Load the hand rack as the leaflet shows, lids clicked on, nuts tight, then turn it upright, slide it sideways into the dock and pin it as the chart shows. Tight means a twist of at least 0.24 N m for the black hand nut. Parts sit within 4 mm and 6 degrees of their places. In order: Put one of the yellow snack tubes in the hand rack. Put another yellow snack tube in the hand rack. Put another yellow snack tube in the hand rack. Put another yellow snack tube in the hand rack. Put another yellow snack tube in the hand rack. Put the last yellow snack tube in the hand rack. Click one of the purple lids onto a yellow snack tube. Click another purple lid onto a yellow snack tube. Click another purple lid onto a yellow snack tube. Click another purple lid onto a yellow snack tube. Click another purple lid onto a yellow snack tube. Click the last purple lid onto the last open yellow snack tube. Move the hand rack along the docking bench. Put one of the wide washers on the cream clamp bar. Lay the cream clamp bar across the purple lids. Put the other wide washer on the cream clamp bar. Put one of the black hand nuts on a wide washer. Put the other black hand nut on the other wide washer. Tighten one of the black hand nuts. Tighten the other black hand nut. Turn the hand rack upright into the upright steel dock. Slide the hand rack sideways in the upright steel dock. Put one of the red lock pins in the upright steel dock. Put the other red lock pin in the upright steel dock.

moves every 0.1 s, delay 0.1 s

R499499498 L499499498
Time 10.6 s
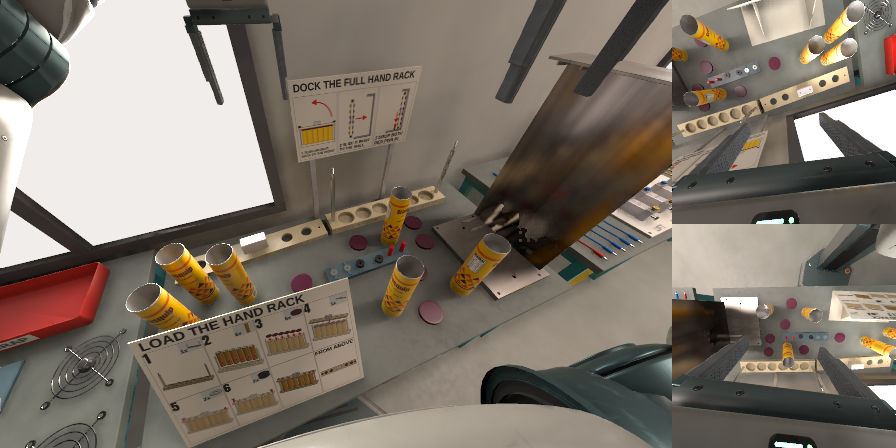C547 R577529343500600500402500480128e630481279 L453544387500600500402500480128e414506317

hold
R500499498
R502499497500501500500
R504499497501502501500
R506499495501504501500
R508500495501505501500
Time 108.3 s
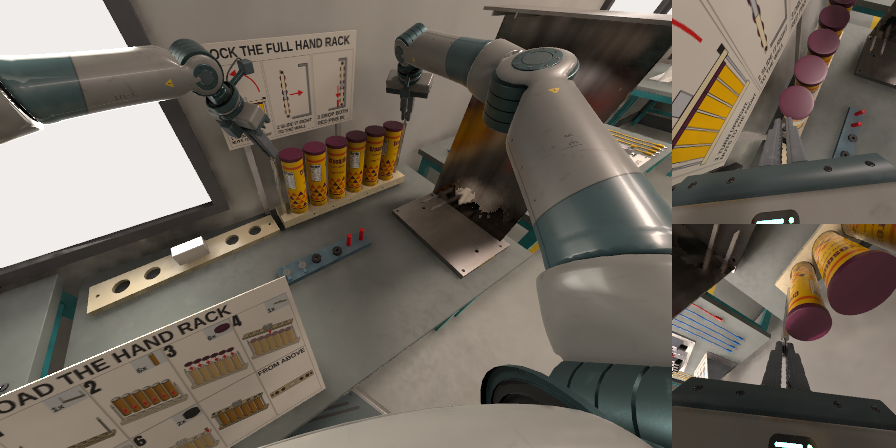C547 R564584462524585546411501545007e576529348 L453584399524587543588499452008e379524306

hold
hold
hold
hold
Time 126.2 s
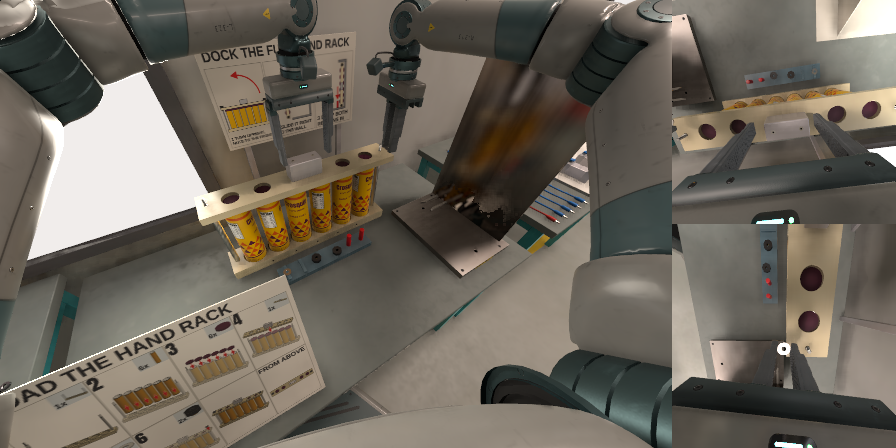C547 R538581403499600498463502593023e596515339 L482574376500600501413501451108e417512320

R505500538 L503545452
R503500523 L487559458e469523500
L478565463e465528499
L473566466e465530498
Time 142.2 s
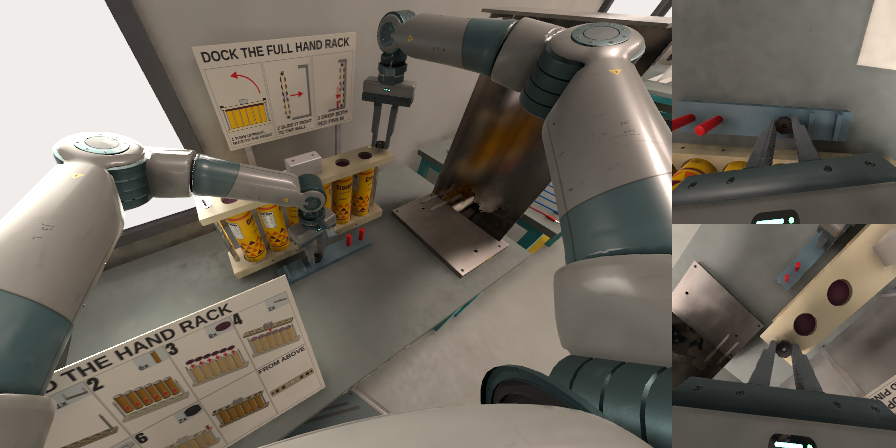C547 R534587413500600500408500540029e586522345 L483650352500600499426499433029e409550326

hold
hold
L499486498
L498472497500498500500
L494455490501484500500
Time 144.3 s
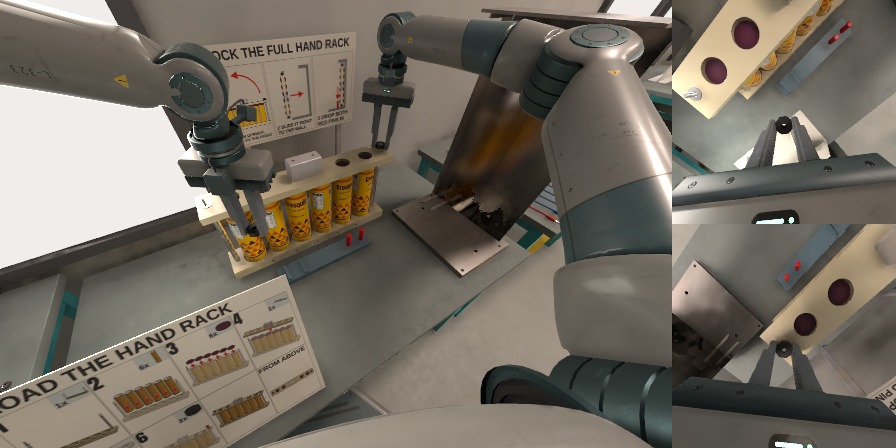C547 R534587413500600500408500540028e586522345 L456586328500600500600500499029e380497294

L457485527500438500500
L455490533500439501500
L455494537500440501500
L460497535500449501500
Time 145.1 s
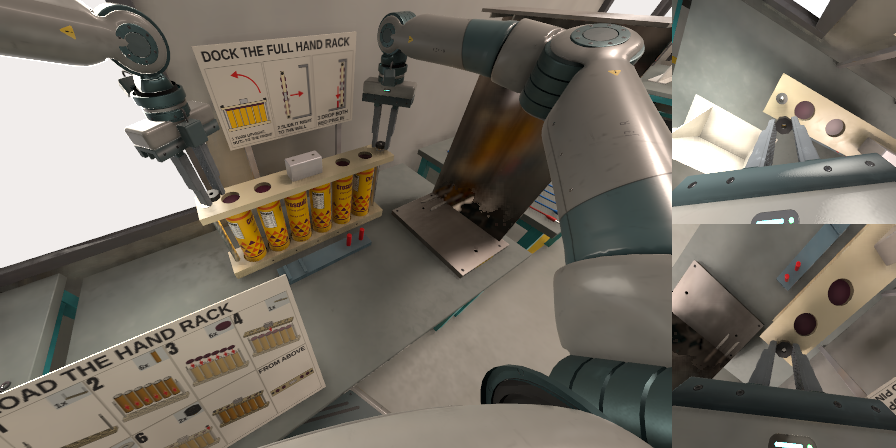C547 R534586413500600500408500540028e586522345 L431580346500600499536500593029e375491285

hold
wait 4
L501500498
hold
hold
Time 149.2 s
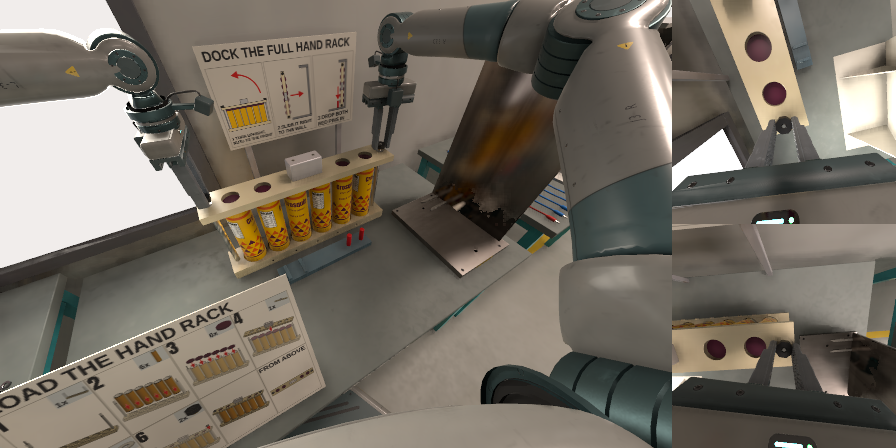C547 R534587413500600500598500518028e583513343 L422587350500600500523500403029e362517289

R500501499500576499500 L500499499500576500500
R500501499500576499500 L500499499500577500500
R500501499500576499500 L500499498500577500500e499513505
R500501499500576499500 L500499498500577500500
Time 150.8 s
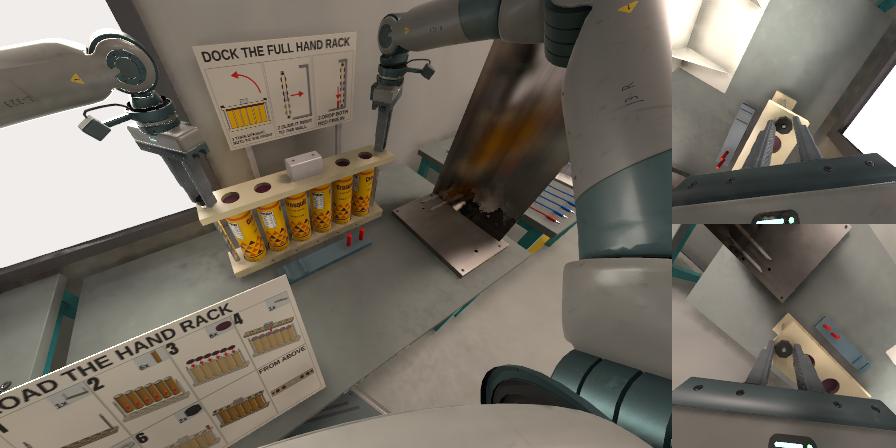C547 R534587413500600500458500409043e577503340 L422587350500600500408501539044e360527292

hold
R501499499500487500500e502511505 L501500499500487500500
R501499499500466501500e512523509 L501500499500466500500e503494501
R501498499499445501500 L501499499500445500500
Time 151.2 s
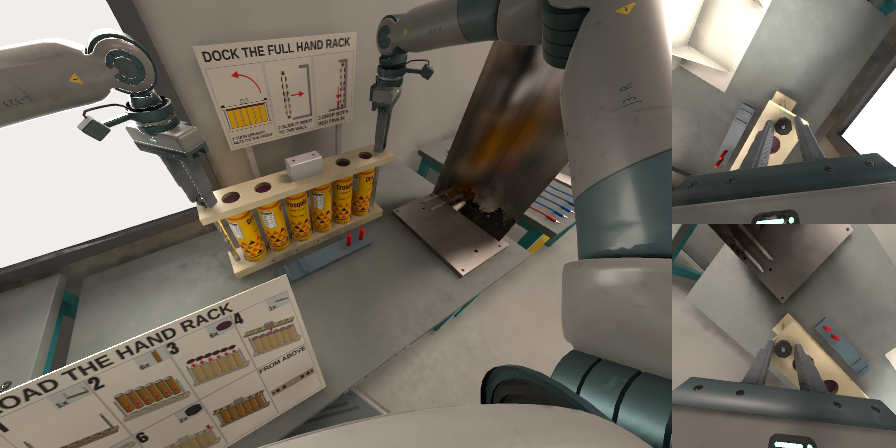C547 R534587413501600500470500405038e578505341 L422587350501600500404501527039e360527292

R501498499500432501500 L501499499500432500500
R501498499500427500500 L501499499500427500500e503489499
R500498498500425500500 L500499499500425500500
R500498498500425500500 L500499498500424500500
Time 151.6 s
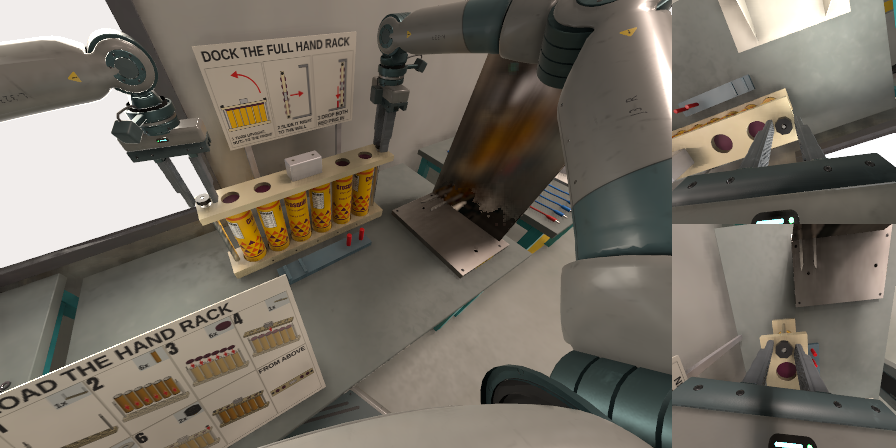C547 R534587413500600500537500407038e581510342 L422587350500600500408500461039e360524291

R500499499500424500500 L500499499500424500500e505487500
R501500499500424500500 L501499499500424500500
R500499499500424500500 L501499499500425500500
R500499498500425500500 L501499499500425500500e504488499
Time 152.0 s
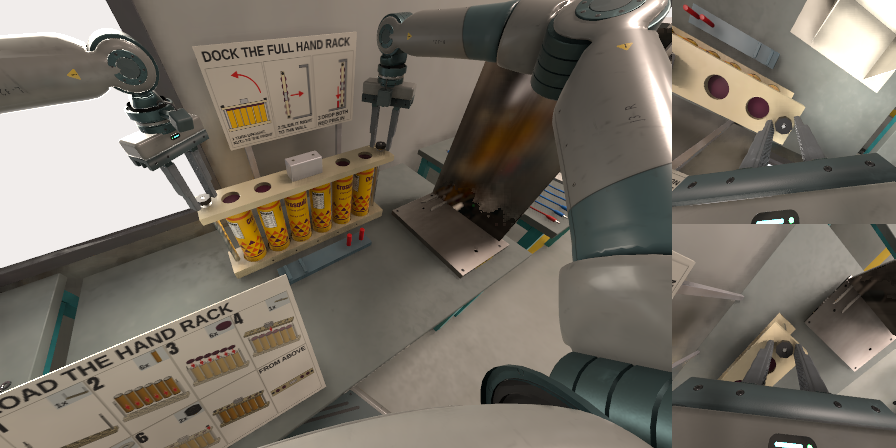C547 R534587413500600500594499467038e584514343 L422587350500600500470500405039e361520290

R500499499500425500500 L500499498500425500500
R500499499500425500500 L500499498500424499500
R500500498499424500500e498511504 L500499498500424500500e505487498
R500499499500424500500 L500499499500424500500
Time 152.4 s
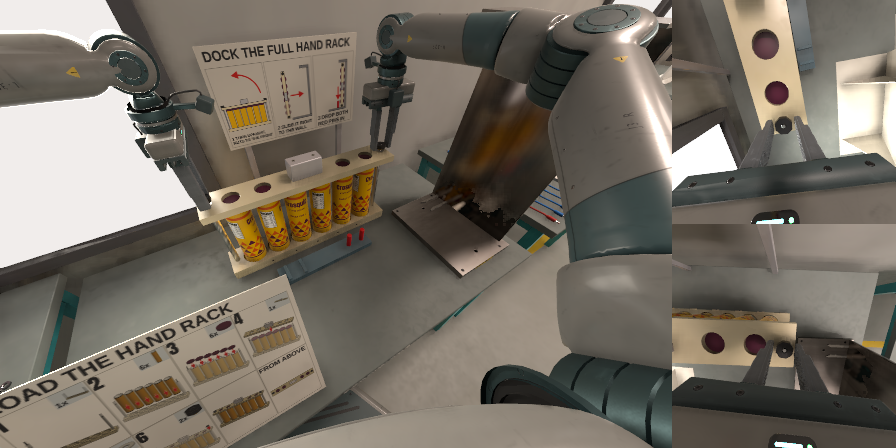C547 R534587413501600500587499549038e585518344 L422587350500600500552500415039e362516289

R500499498500424500500 L500499499500424500500e508484499
R501499499500424500500 L500499499500424500500
R500499499499425500500 L500499499500425500500
R501499499499425500500 L500499499500425500500e508484499
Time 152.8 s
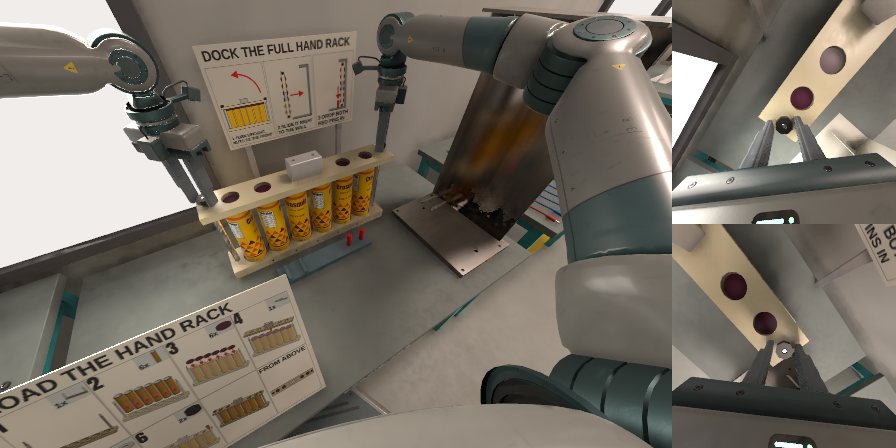C547 R534587413500600500509500600038e586521345 L422587350500600500600500494039e364509288

R500499498499425500500 L500499499500425500500
R500499498500424500500e498507503 L500499499500424500500
R501499498500424500500 L501499498500424500500
R501499499500435500500 L500499499500435500500e511483499
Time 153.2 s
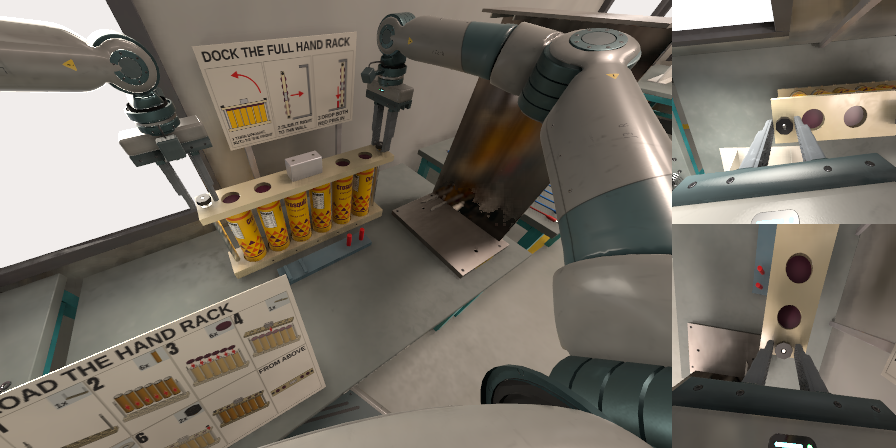C547 R534587413500600500439500579038e587523345 L422587350501600500577500564039e366505287

R500499499500458500500 L500499499500458500500
R500499499500480500476 L500499499500480500476
L500499499
hold
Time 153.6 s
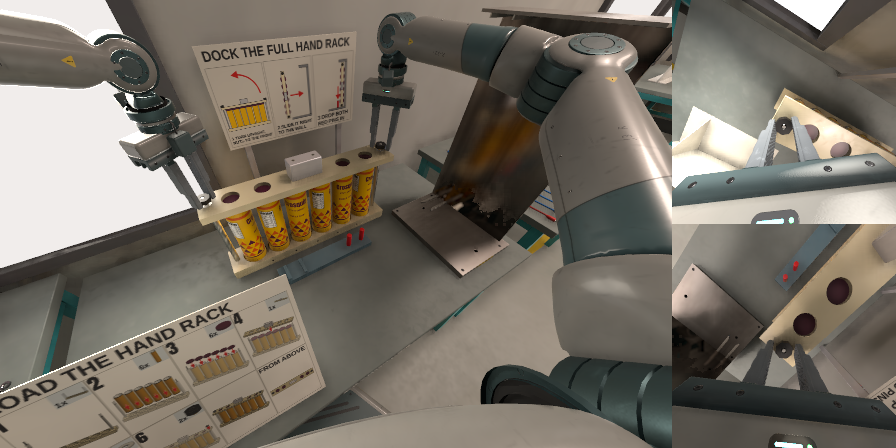C547 R534587413500600500409500542029e587525346 L422587350501600500539500592029e369500286

hold
R500499498500510500500 L500499499500510500500
R500499498500532500500 L500499499500532500500
R500499498500554500500 L500499499500554500500
R500499498500568500500e493494501 L500499498500568500500
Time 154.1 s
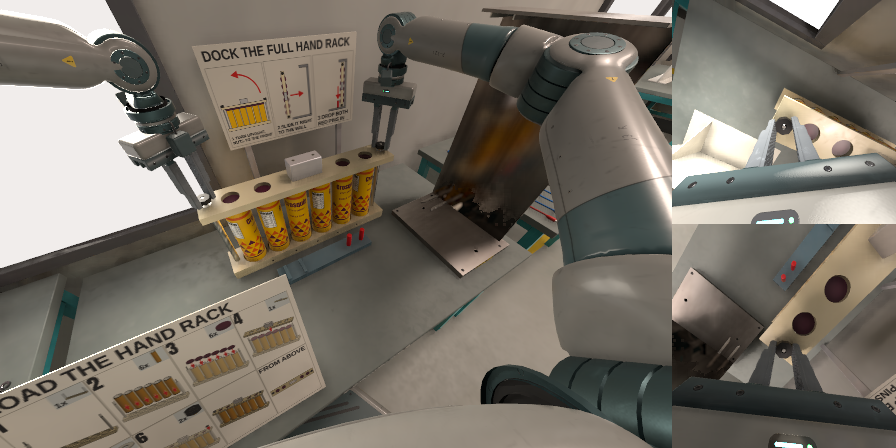C547 R534587413500600500414500551028e587524346 L422587350501600500548500587029e368501286

R500499498500573500500 L500499498501573500500
R500499498500574500500 L500499498501574500500e494518506
R500499498500574500500 L500499498501574500500
R500499498500574500500 L500499498501574500500
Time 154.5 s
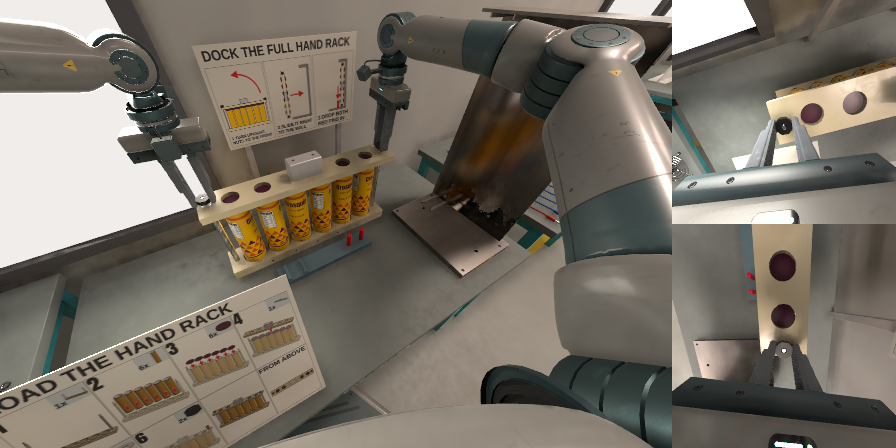C547 R534587413500600500476500597028e587522345 L422587350500600500596500527029e365507287

R500499498500574500500 L500499498501574500500e496517506
R500499498500574500500e492492500 L500499499501574500500
R500499498500575500500 L500499499501574500500
R500499498500575499500 L500499499501574500500
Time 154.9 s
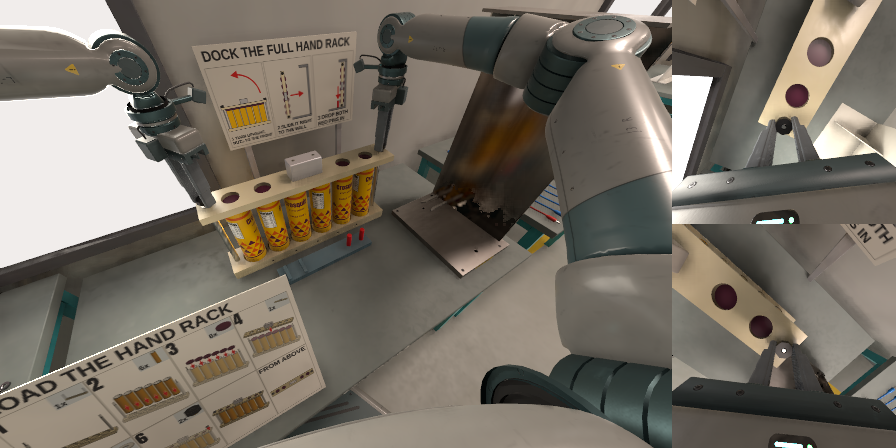C547 R534587413500600500556500583028e586520344 L422587350500600500585500447029e363512288

R500499498500575499500 L500499499501574500500e497516505
R500499498500574499500 L500499499501574500500
R500499498500574499500 L499499499500575499500
R500499498500574499500 L500499499500575499500e498513504
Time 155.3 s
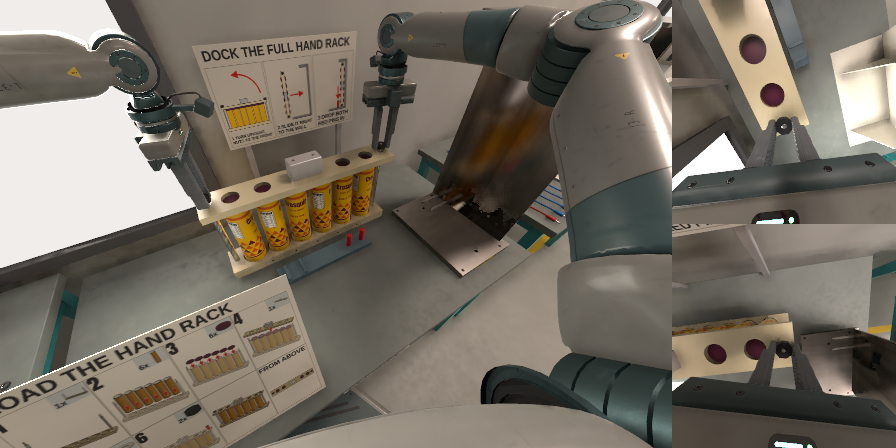C547 R534587413500600500600500503028e584516343 L422587350500600500507500400029e362518290

R500499498500574499500e490490499 L500499499500574499500
R500499498500574499500 L500499499501574499500
R500499498500574499500 L500499499500574499500
R499499498500574499500 L500499499500574499500
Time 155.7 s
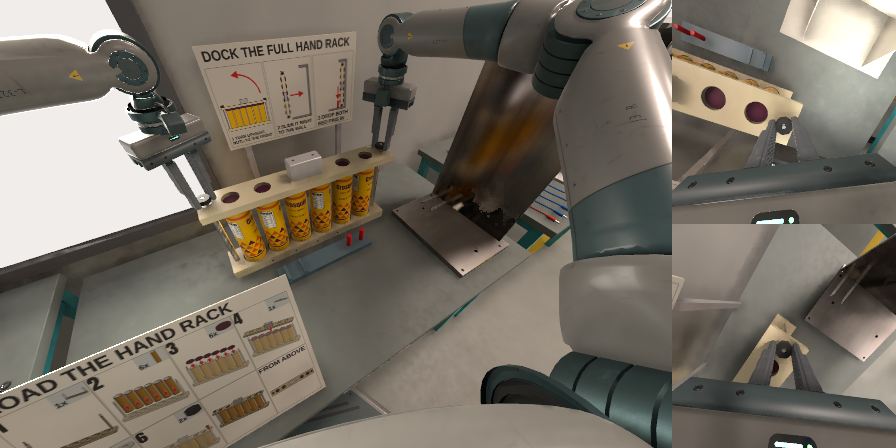C547 R534587413500600500576500435028e583513343 L422587350500600500438500422029e361521290

R499499498500575499500 L500499499500574499500e499513504
R499499498500575499500 L500499499500574499500
R499499498500575500500e486489498 L500499499500575499500
R500499498500565500500 L500499499500566499500
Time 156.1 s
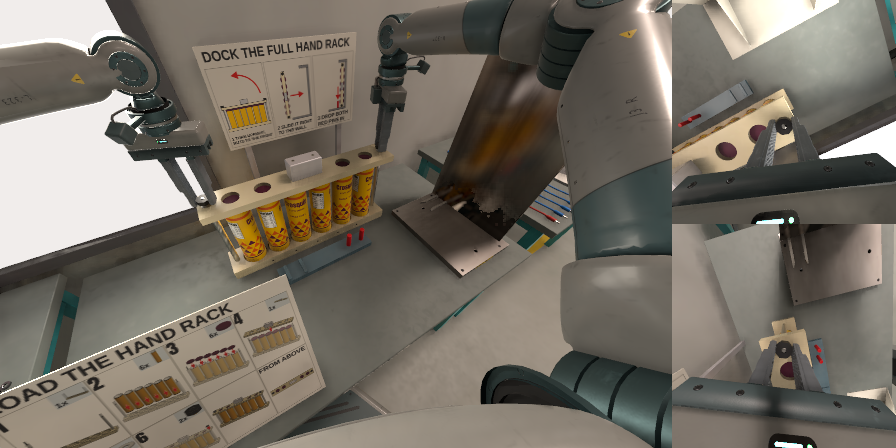C547 R534587413500600500492500400028e581509342 L422587350500600500400500504029e360526292

R500499498500544500500 L500499499500544499500
L500499499500522499500
hold
hold
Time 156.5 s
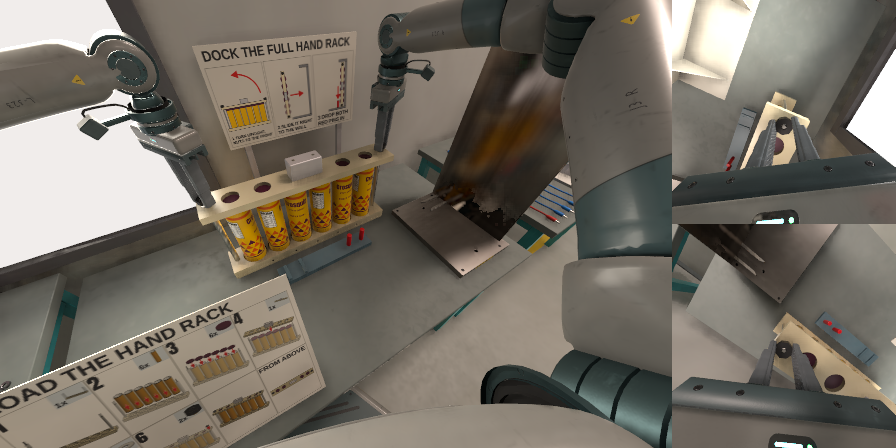C547 R534587413500600500447500415028e579506341 L422587350500600500413500550029e360528292

hold
R499499498500500500515 L500499499500500499514
R499499498500500500510 L500499499500500500510
hold
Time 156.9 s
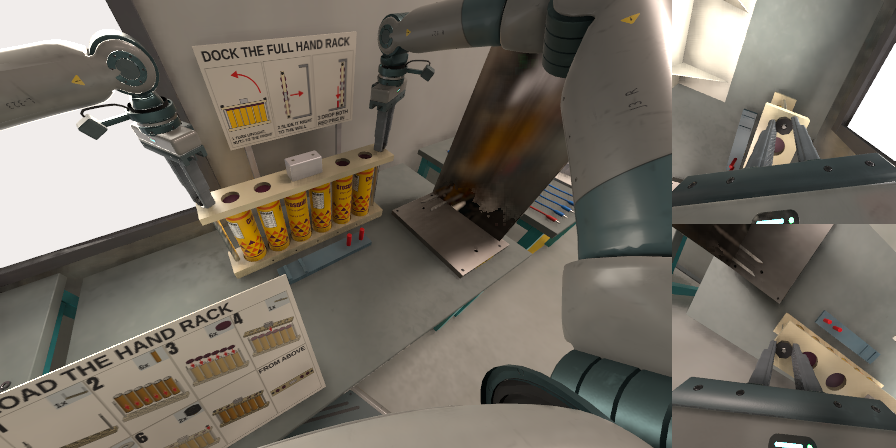C547 R534587413500600500446500416028e579506341 L422587350500600500414500551037e360528292

hold
R501499499500498500500 L501499498500498500500
R501499499500481500500 L501499498500481500500e501496500
R501499499500458500500 L500499499500458500500
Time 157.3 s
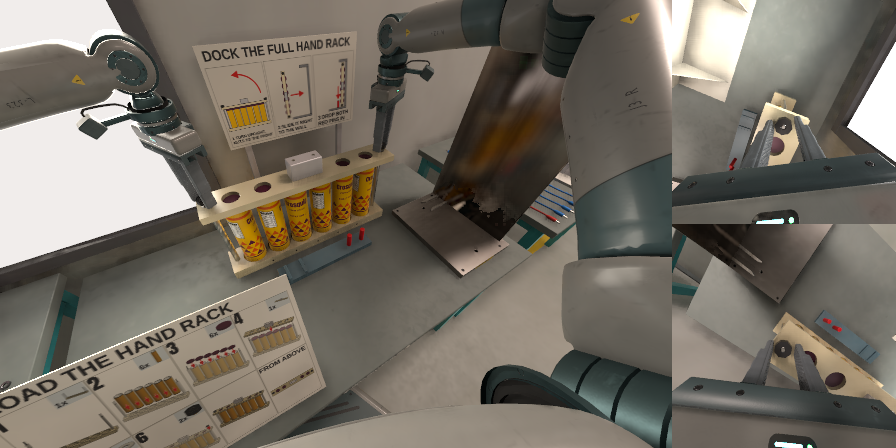C547 R534587413500600500446500416038e579506341 L422587350500600500414500551039e360528292

R501499499500439500500 L500499499500438500500
R501499499500429500500 L501499499500429499500e502491499
R500499499500426500500 L501499499500426500500
R500500499500425500500 L500498499500426500500
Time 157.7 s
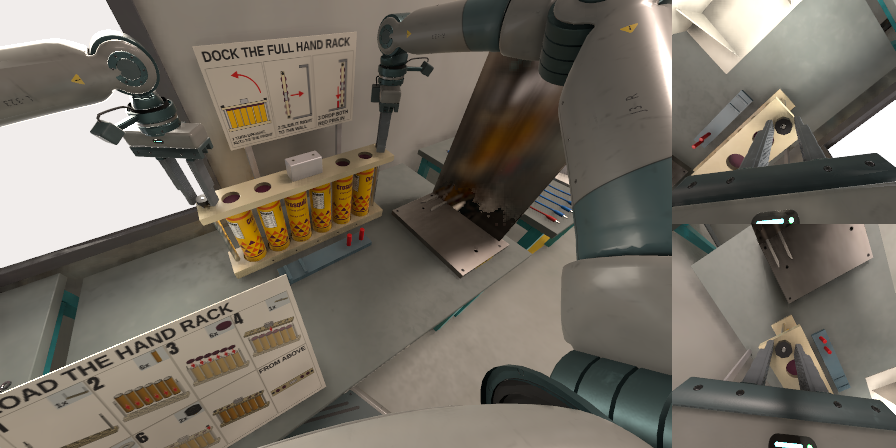C547 R534587413500600500509500400038e582510342 L422587350500600500401500487039e361525291

R501499498500426500500 L500499499500426500500e503489499
R501499498500426500500 L500499499500425500500
R500499498500426500500 L501499499500425500500e503488498
R500499499500425500500e499511504 L501499498500425500500
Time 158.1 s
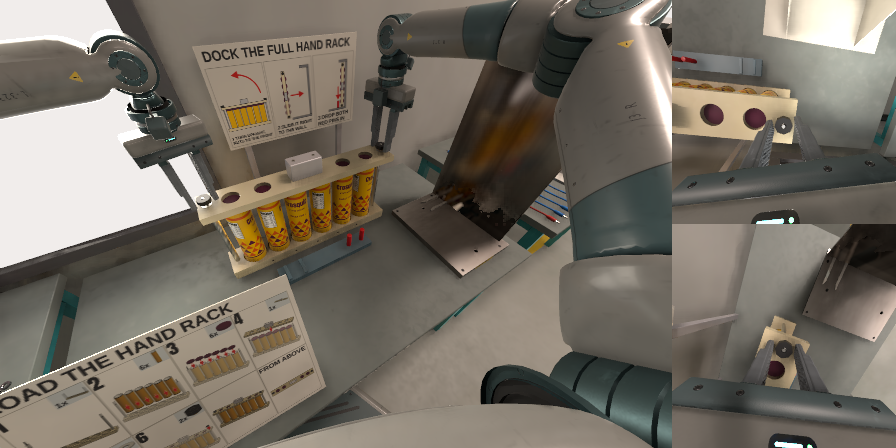C547 R534587413500600500574500433038e584514343 L422587350500600500435500424039e361522291

R500500499500425500500 L500498499500426500500
R500498499500425500500 L500499499500426500500e504487498
R500499499500425500500 L500499499500425500500
R500499499500426500500 L501499498500425500500
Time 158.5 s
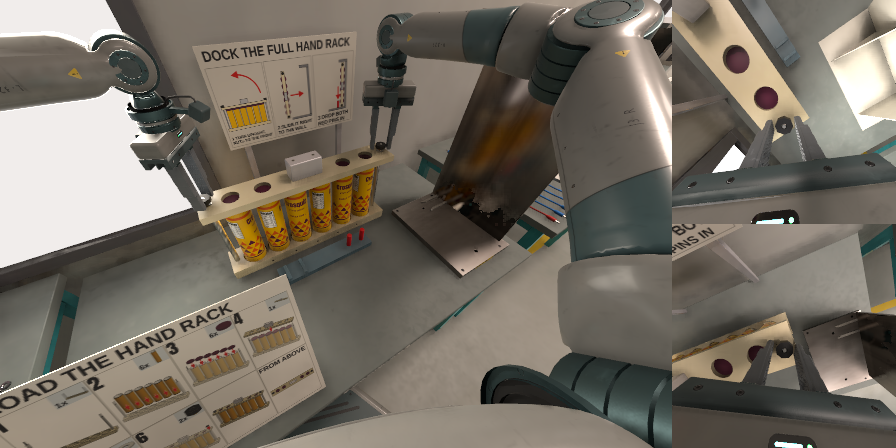C547 R534587413500600500599500511038e585516344 L422587350500600500514500401039e362518290

R500499499500426500500 L500499499500425500500e505486498
R501499498500426500500 L500499499500425500500
R501499498499425500500 L500499499501425500500
R500499498499425500500e496509504 L500499499500426500500
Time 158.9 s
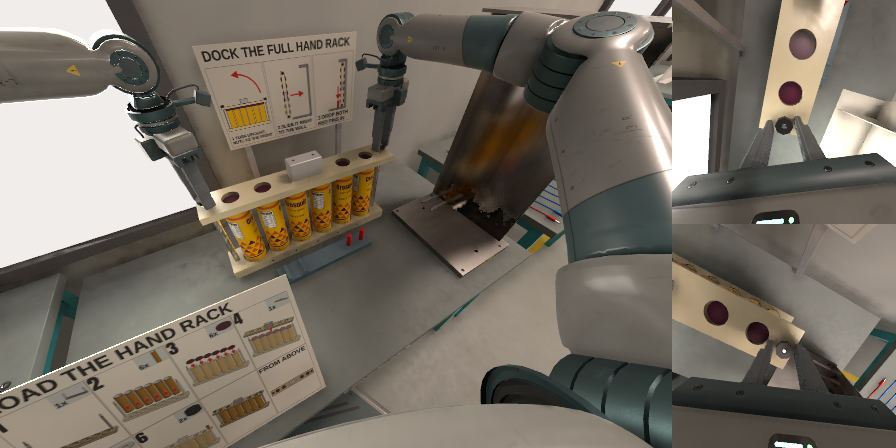C547 R534587413501600500558500581038e586520345 L422587350500600499584499445039e363513289

R500499499499425500500 L500499499500426500500e507485499
R500500499500425500500 L500499499500426500500
R500499499500425500500 L500498499500425500500
R501499499500426500500 L501499498500425500500e511482499
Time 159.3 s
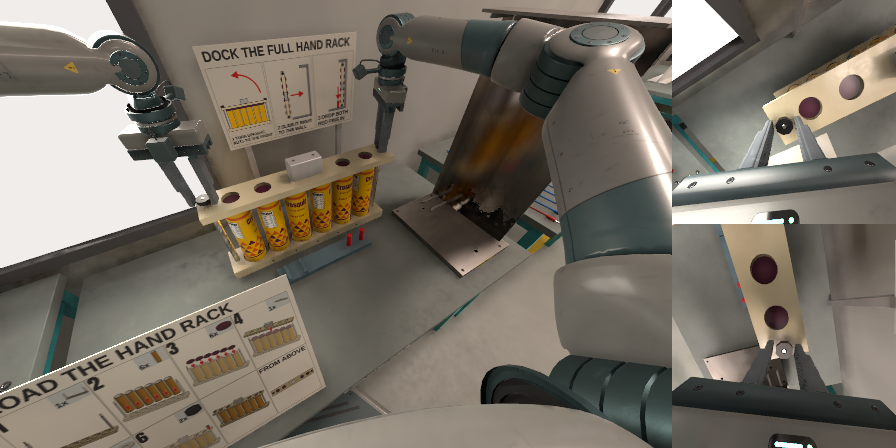C547 R534587413500600500467500594038e587523345 L422588350501600500593499536039e366507287

R501499498500426500500 L501499498500425500500
R500499498499426500500 L500499498500425501500
R500499499500425500500e496507503 L500499499500426500500
R500499499500427500500 L500499499500427500500
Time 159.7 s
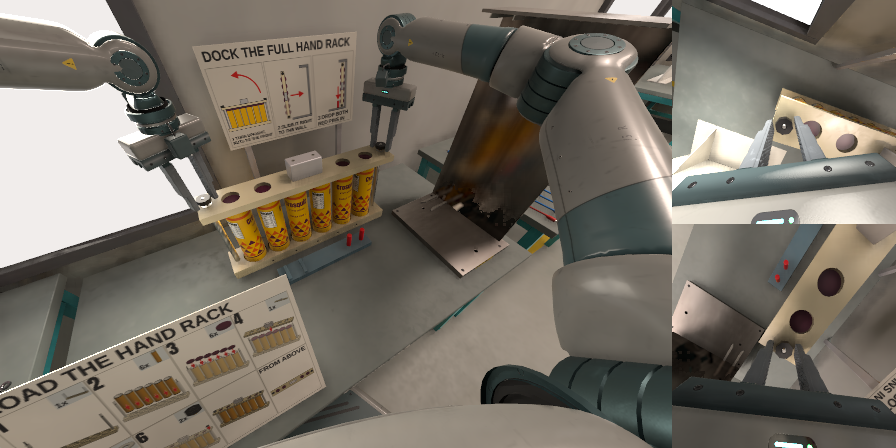C547 R534587413500600500412500548038e587525346 L422587350501600500544500590039e368501286

R500499499500444500500 L500499499500445500500
R500499498500467500476 L500499499500467500476
hold
hold
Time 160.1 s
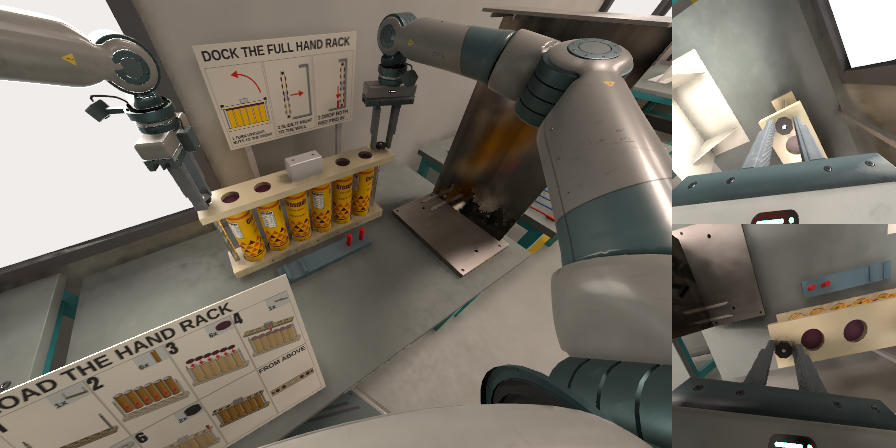C547 R534587413500600500402500480029e587526346 L422587350500600500477500597029e371496285

hold
R500499499500502500500 L500499499500502500500
R500499499500519500500 L500499499500519500500e499505504
R500499499500542500500 L500499499500542500500
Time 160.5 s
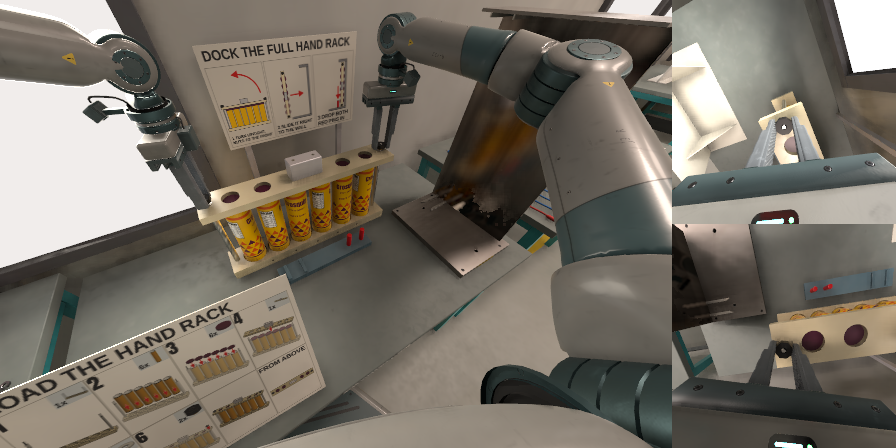C547 R534587413500600500402500479029e587526346 L422587350500600500476500597029e371496285

R500499499500561500500 L500499499500562500500
R500499499500570500500 L500499499500571500500
R500499498500573500500e495494500 L500499499500574500500e491521507
R500499498500574500500 L500499499500574500500
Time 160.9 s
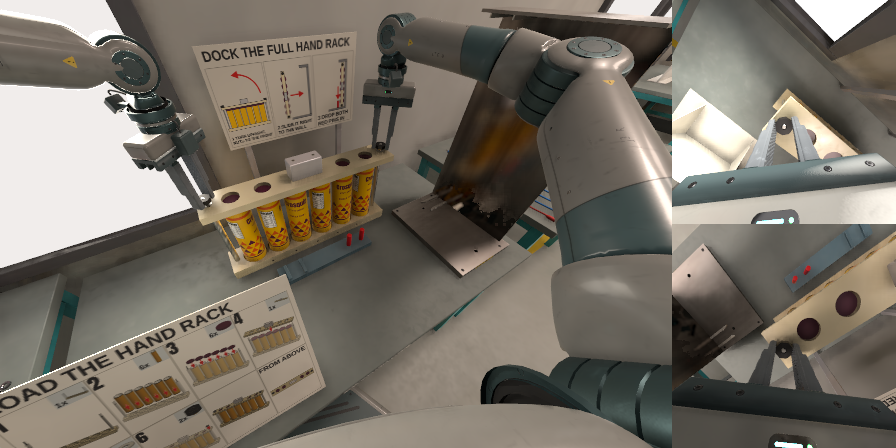C547 R534587413500600500406500534029e587526346 L422587350500600500531500595029e368501286

R500499498500574500500 L500499498500575500500
R500499498500574500500 L500499498500575500500e494519506
R500499498500574500500 L500499498500575500500
R500499498500575499500e493493499 L500499498500575500500
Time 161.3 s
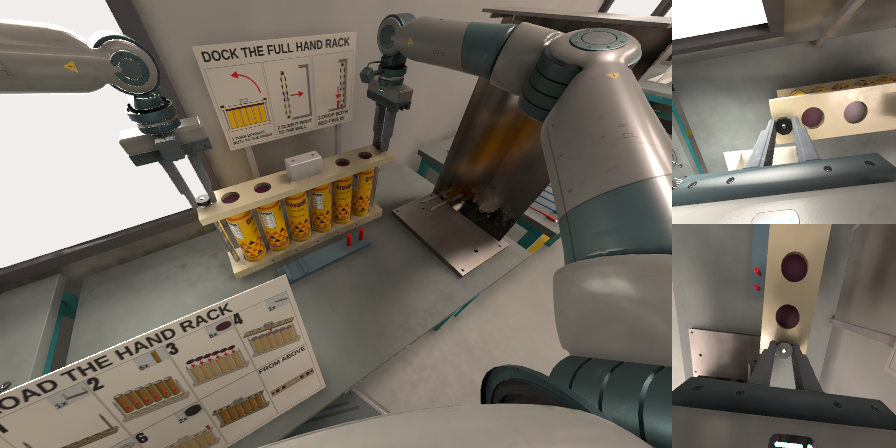C547 R534587413500600500472500596029e587523345 L422587350500600500595500530029e365508287

R500499498500575499500 L500499498500574500500
R500499498500575500500 L500499498500574500500e496515505
R500499498500574499500 L500499498500575500500
R500499498500574499500 L500499498500575500500
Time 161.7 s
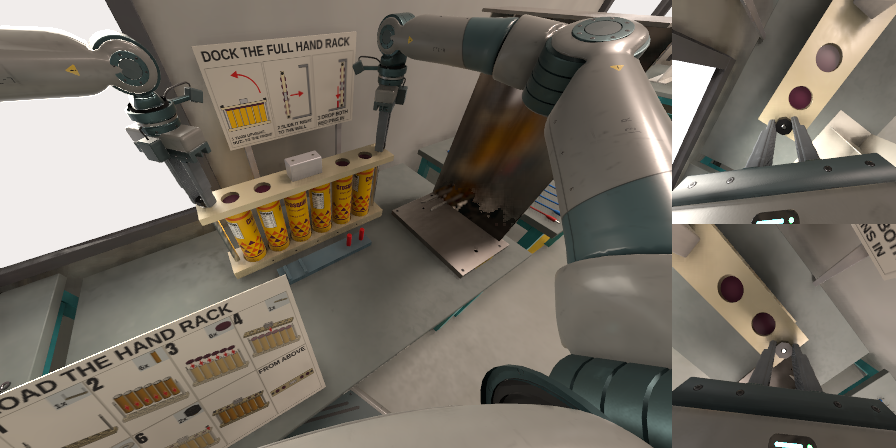C547 R534587413500600500544500590029e586520345 L422587350500600500591500458029e363512288

R500499498500574499500e492492500 L500499498500575500500e497516504
R500500498500574499500 L499499498500575499500
R500500498500574499500 L499499499500575499500
R500500498500574499500 L499499499500575499500e498513504
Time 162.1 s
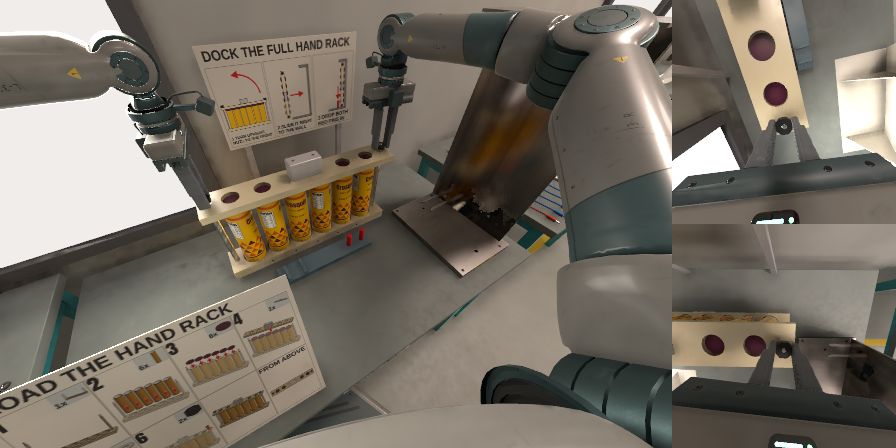C547 R534587413500600500596500527029e585517344 L422587350500600500528500404029e362517289

R500500498500574499500 L499499499500574500500
R500499498500574499500e490490498 L499499499501574500500
R500499498500574499500 L499499499501575500500
R500499498500574499500 L499499499501575500500
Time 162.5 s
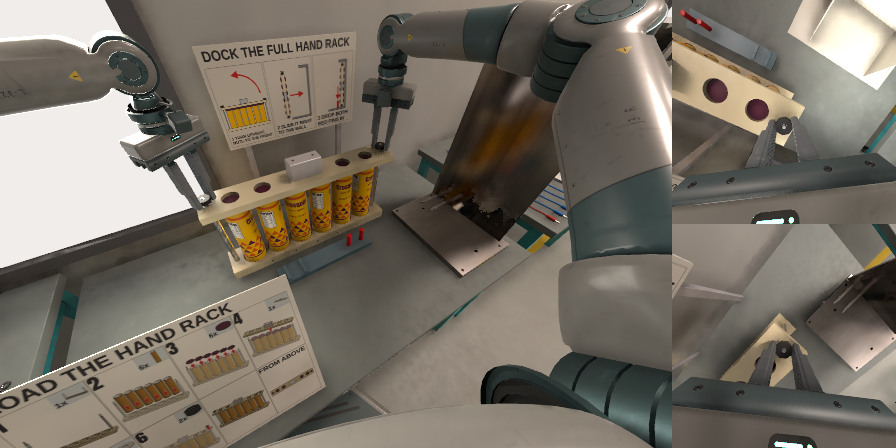C547 R534587413500600500585500447029e584514343 L422587350500600500447500415029e361521290

R500499498500574499500 L499499499501575500500e499512504
R500500498500575499500 L500499499500575500500
R500500498500575500500 L500499499500575500500
R499500498500573500500 L500499499500573499500e500511504
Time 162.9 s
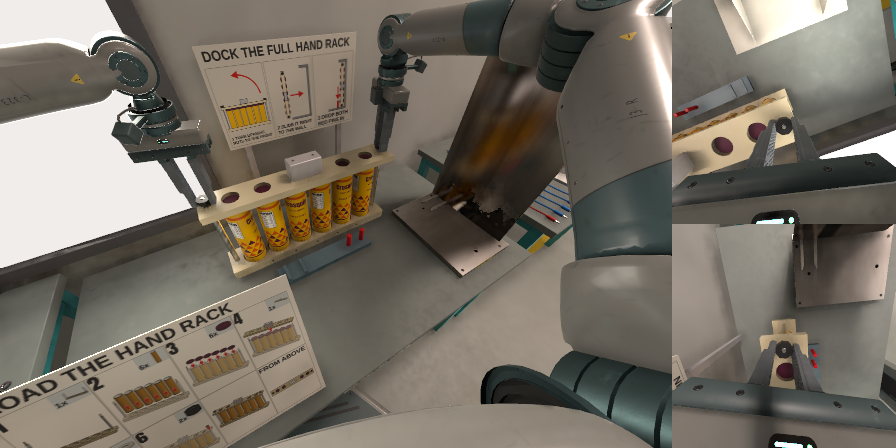C547 R534587413500600500517500401029e582510342 L422588350500600500401500484029e360525291

R499499498500555500500 L500499499500556499500
R499499498500532500500
L500499499500513499500
hold
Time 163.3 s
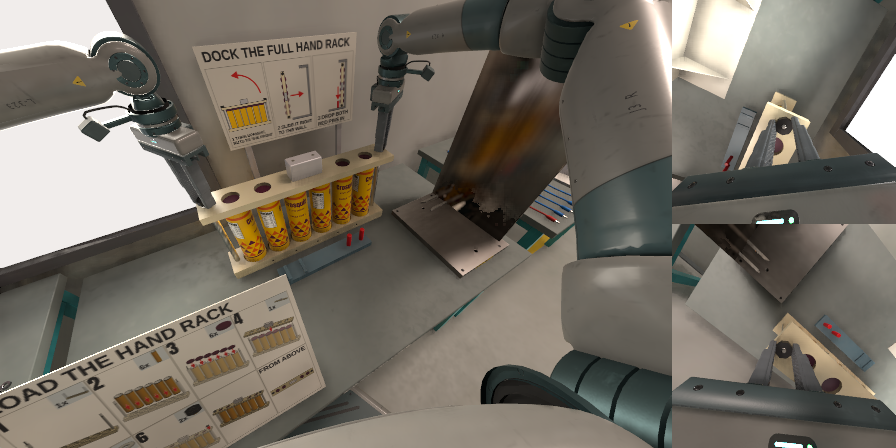C547 R534587413500600500452500412029e580507341 L422588350500600500413500549029e360528292

hold
hold
R500499498500500500514 L500499499500500500514
R500499498500500500510 L500499499500500500510
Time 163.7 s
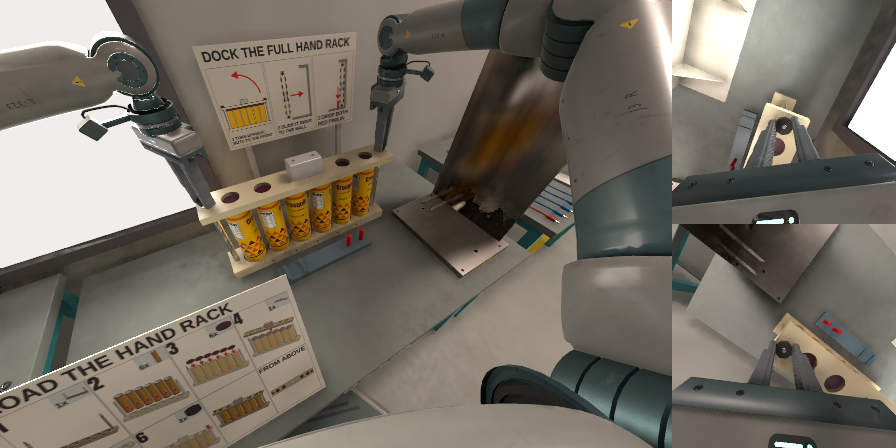C547 R534587413500600500449500414029e580507341 L422588350500600500414500552029e360528292

R500499499
hold
R500499499500491500500 L501499499500491499500
R500499499500469500500 L501499499500470499500
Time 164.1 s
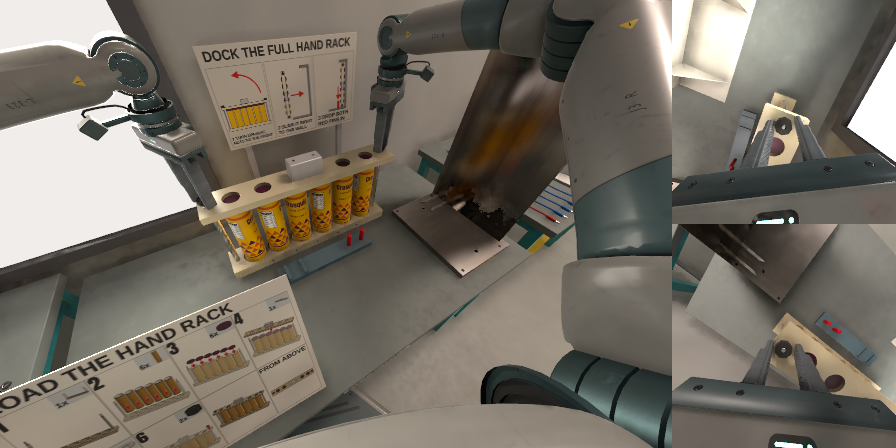C547 R534587413500600500449500414039e580507341 L422588350500600500414500552039e360528292

R501499499500447500500e500510504 L500499499500448500500e502494500
R501499499500432500500 L500499499500433500500
R501499498500427500500 L500499499500427500500
R500499498500426500500 L501499498500425500500e503489499
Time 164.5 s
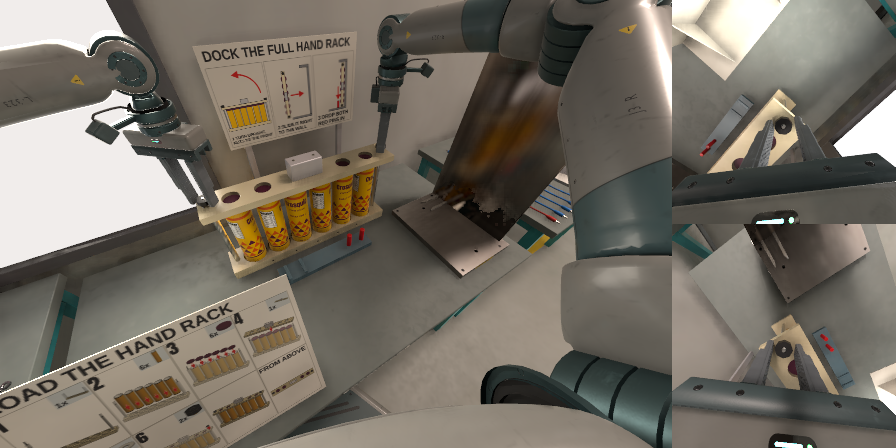C547 R534587413500600500492500400039e581509342 L422587350500600500400500509039e360526291

R500499498500426500500 L501499499500425500500
R500499499500426500500 L501499499500425500500
R501499499500425500500 L500499499500426500500e504489500
R500499499500425500500 L500499499500426500500
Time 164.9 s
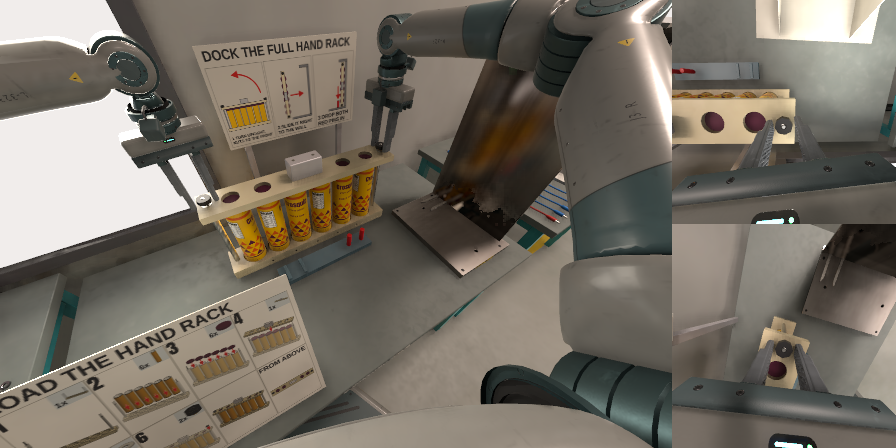C547 R534587413500600500569500428039e583513343 L422587350500600500428500431039e361522291

R500500498500425500500 L500499498500426500500
R500499499500426500500e499511504 L501499499500425499500e504488499
R501499499500426500500 L501499499500425499500
R500499499500425500500 L500498499500425500500
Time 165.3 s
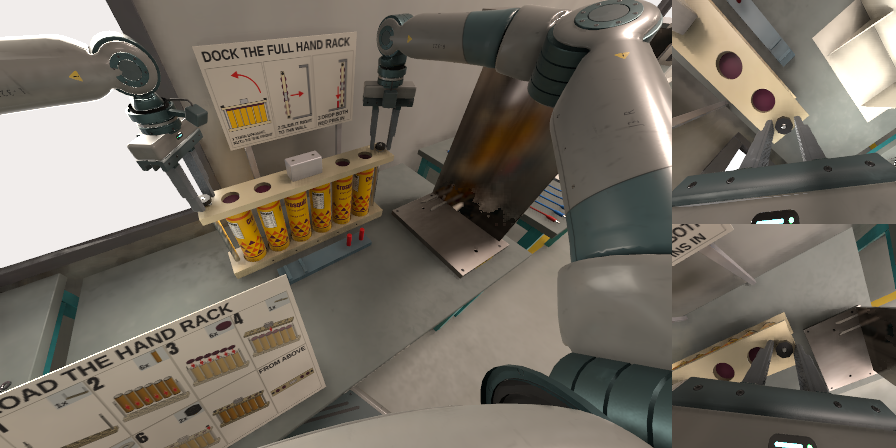C547 R534587413500600500599500514039e585517344 L422588350500600500514500401039e362517289

R500499499500425500500 L500499498500425500500e505487499
R500499498500425500500 L500499499500425500500
R501499498499426500500 L500499499500425500500
R500499498499426500500e497509504 L500499499500426500500e508485499
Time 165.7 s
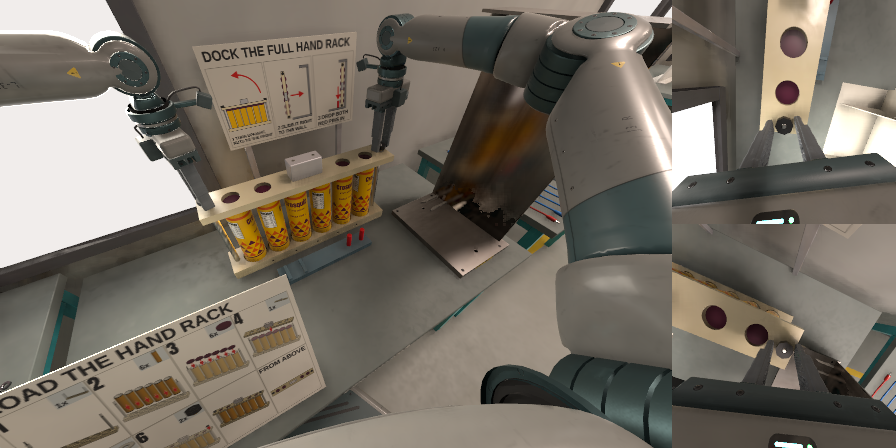C547 R534588413500600500555500584039e586521345 L422588350500600500583500445039e363513289

R500499499500426500500 L500499499500426500500
R500500499500425500500 L500499499500426500500
R501499499500425500500 L500499498500425500500e509484499
R501499499500425500500 L500499498500425500500
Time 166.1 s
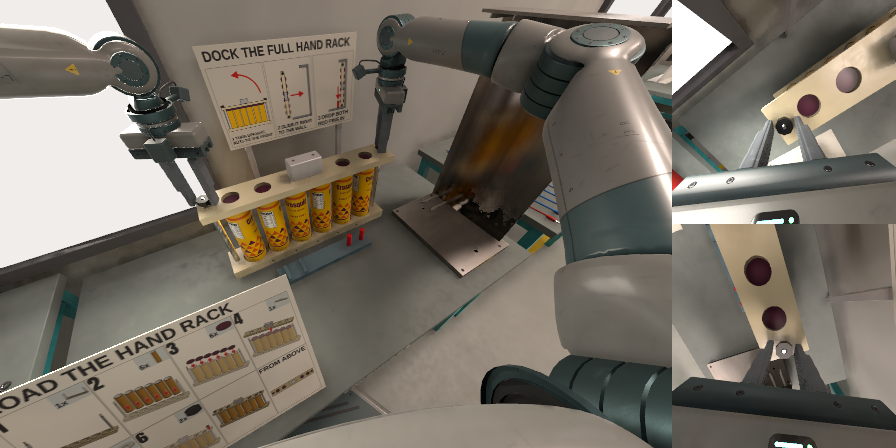C547 R534587413500600500484500599039e587523345 L422588350501600500599499515039e365509288

R500499499500425500500 L500499499500425500500
R500499498499425500500e496507503 L501499499500425500500e511482499
R500499498500425500500 L500498499500426500500
R500499498500426500500 L500499499500426500500
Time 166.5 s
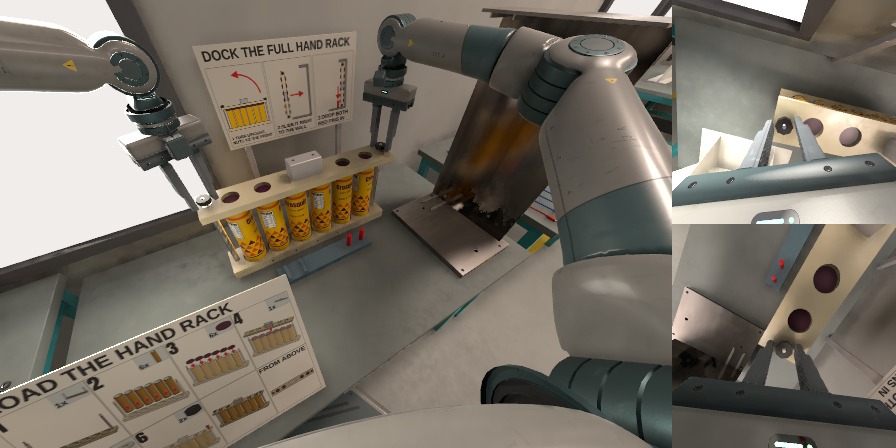C547 R534587413500600500410500544039e587525346 L422588350501600500545499590039e368501286

R500499499500434500500 L500499499500434500500
R500499499500456499500 L500499498499456500500
R500499499500478499476 L500499499500478500476
L500499499
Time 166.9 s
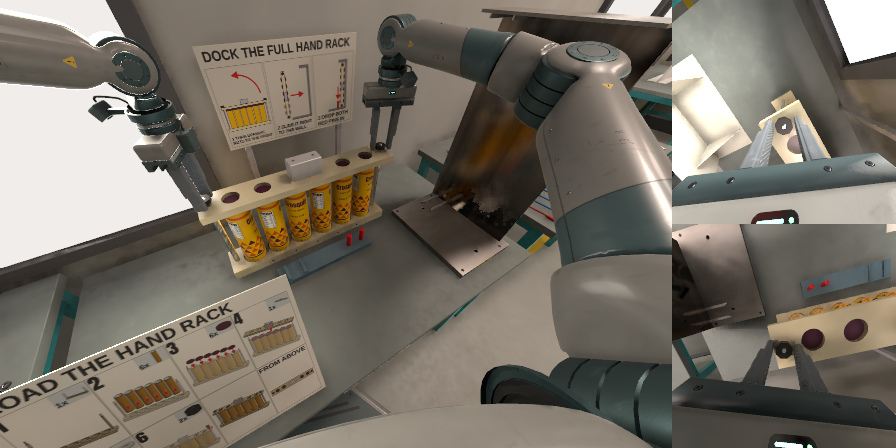C547 R534587413500600500402500481039e587527346 L422588350501600500482500598039e370498285

L500499499500498500500
hold
R500499498500509500500 L500499499500509500500e502501503
R500499498500530500500 L500499499500531500500
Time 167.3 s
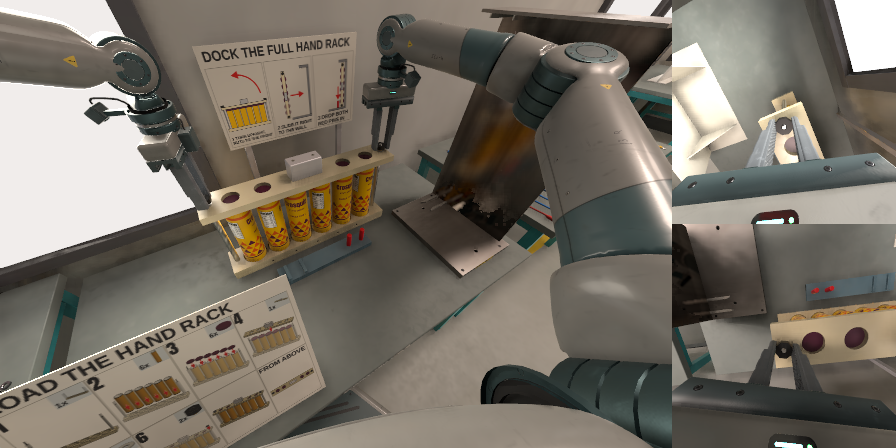C547 R534587413500600500403500475029e587527346 L422588350500600500476500597029e371497285

R500499498500552500500e495495500 L500499499500553500500
R500499498500567500500 L500499499500567500500
R500499498501573500500 L500499499500573500500
R500499498501574500500 L500499499500574500500e491521506
